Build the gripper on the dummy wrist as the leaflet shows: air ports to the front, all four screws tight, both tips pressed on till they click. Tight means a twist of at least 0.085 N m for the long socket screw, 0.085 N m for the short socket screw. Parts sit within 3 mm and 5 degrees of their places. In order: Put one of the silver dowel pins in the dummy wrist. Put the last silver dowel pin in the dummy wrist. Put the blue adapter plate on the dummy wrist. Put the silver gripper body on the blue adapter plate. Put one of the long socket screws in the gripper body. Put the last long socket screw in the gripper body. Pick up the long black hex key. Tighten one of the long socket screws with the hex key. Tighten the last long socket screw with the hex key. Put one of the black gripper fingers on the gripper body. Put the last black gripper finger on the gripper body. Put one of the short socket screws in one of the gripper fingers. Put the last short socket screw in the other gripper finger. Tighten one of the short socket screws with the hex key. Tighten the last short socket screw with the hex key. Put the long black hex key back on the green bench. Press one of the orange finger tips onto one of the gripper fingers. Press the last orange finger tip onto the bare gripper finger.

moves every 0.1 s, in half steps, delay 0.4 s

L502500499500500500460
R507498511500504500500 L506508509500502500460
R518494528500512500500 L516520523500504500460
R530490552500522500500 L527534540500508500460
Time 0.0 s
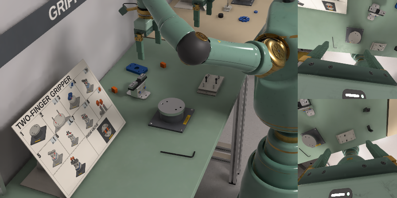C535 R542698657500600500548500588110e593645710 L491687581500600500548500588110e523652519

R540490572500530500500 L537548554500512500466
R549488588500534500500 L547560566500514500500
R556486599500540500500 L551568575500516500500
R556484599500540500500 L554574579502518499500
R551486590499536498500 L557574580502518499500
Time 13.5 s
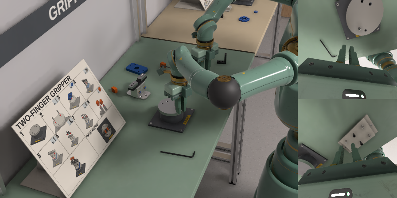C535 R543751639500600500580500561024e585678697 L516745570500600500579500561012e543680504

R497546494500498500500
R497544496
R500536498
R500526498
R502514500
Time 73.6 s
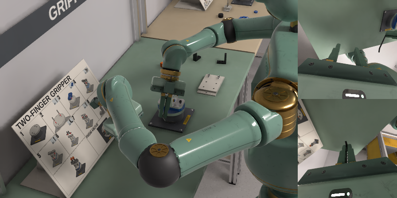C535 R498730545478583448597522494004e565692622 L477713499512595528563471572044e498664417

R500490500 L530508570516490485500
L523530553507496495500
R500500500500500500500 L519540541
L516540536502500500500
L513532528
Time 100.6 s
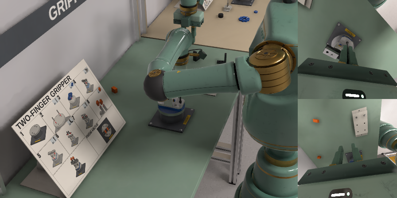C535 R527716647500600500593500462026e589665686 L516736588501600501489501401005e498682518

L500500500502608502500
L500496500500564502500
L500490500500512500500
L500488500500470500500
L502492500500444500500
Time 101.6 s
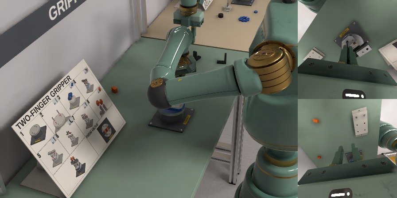C535 R527716647500600500593500462026e589665686 L516734588500600500404500472005e500688518

L500498500500382500500e494474499
L500498500502382500500
L502498500502384500500
L502498500500384498500
L502498500500384498500
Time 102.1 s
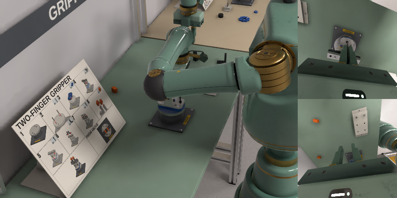C535 R527716647500600500593500462026e589665686 L516735588500600500478500402005e498680518

L500498500500384498500
L500498500500382500500
L502498498500382500500
L502498498500384498500e499474504
L502498500500384498500
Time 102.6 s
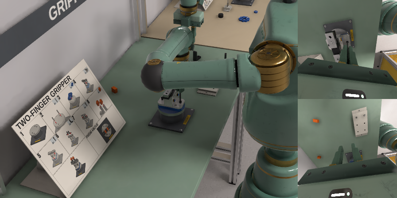C535 R527716647500600500593500462026e589665686 L516735588500600501578500438005e496672518

L500498500500384500500
L500498500500384500500
L502498500500392500500
L502498500500434500500
L500500500500476500500
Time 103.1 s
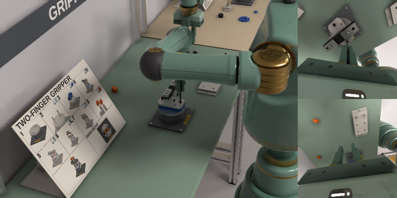C535 R527717647500600500593500462026e588666686 L516735588501600500590499543005e496663520

hold
hold
L502498498
hold
hold
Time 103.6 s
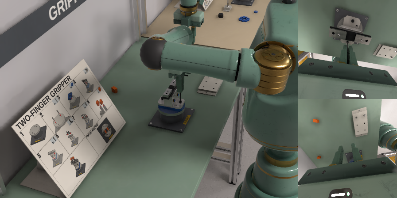C535 R527716647500600500593500462026e589665686 L516735588500600500537500593005e497656522

L500504500
L502508500
L502508500502502498500
L502504500502508498500
L502504500500530500500
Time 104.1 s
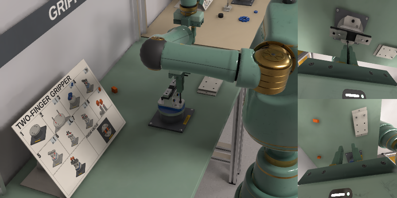C535 R527716647500600500593500462026e589665686 L516735588500600500537500593005e497656522

L502502500500556500500
L502500500500584500500
L502500498500606500500e499536492
L502500498500616500500
L502500498500618500500
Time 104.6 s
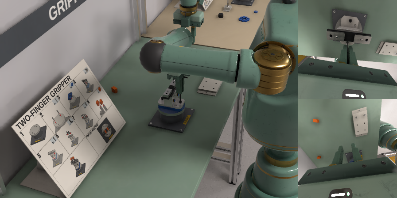C535 R527716647500600500593500462026e588665686 L516736588500600501552499585005e497659522

L502500500500616500500
L502500500500616500500
L502500500500618500500
L502500498500618500500e503536493
L502500498500616500500
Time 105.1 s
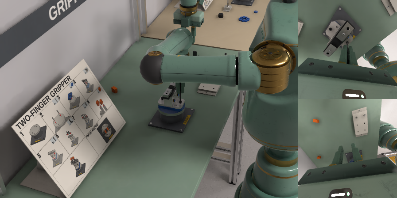C535 R527717647500600500593500462026e589665686 L516736588501600501600499500005e496667519

L500500498500616500500
L500500500500618500500
L502500500500618502500
L502500500502618502500
L500500500502616500500e508536497
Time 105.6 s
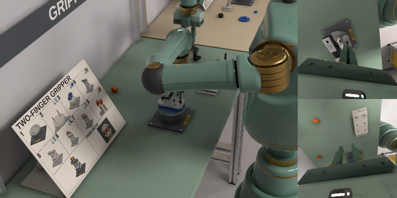C535 R527717647500600500593500462026e589665686 L516736588501600500544500410005e497675518

L500500500500616500500
L500500500500618500500
L500500500502618500500
L502500500502608500500e512534498
L502494500502562502500
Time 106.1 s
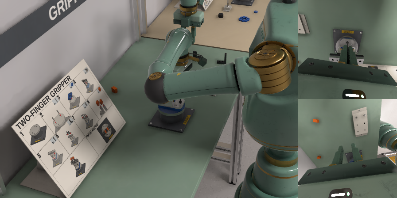C535 R527717647500600500593500462026e589665686 L516736588501600500439501421005e498683518

L502490500500512500500
L500490500500472500500
L500494500500444500500
L500496500500416500500
L502498498500394498500
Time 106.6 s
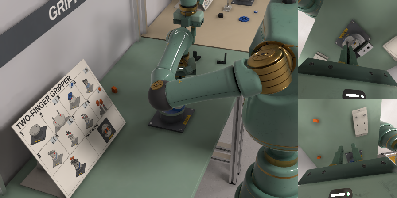C535 R527716647500600500593500462026e589665686 L516735588500600501400500492005e501690518

L502500498500384498500
L502500500500382500500e494474501
L500498500500382500500
L500498500500384500500
L500498500500384498500
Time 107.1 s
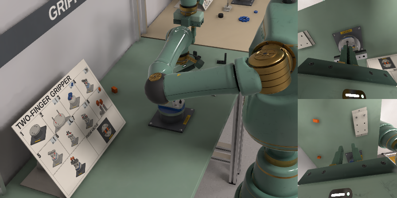C535 R527716647500600500593500462026e589665686 L516735588501600501430501428005e498684518

L502498500500384498500
L502498500500384500500
L502498500500384500500
L500498498500382498500e499476506
L500498498500382498500
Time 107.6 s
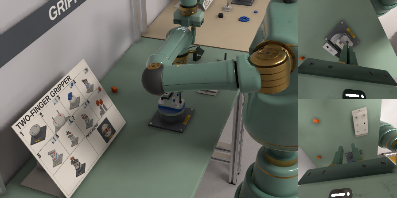C535 R527717647500600500593500462026e589665686 L516735588501600501534500406005e497676518

L502498500500384498500
L502498500500384498500
L500498500498384500500
L500498500498384500500
L502500500500384498500
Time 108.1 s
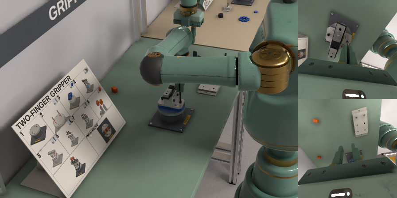C535 R527717647500600500593500462026e589665686 L516735588501600501599500489005e496667519

L502500498502392498500
L500498498500432500500
L500498500500476500500
L502498500500496500500
hold
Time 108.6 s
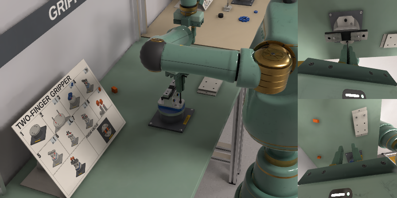C535 R527716647500600500593500462026e589665686 L516735588501600500555499584005e497658522

hold
hold
L500506500
L500510502500502502500
L502508500500504502500
L502504500500510500500
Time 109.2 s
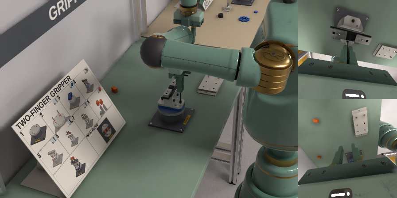C535 R527716647500600500593500462026e589665686 L516734588501600500537499593005e497655522

L502504500500532498500
L502502500500556500500
L502500500500584500500
L502500500500606500500e496536490
L502500500500614500500
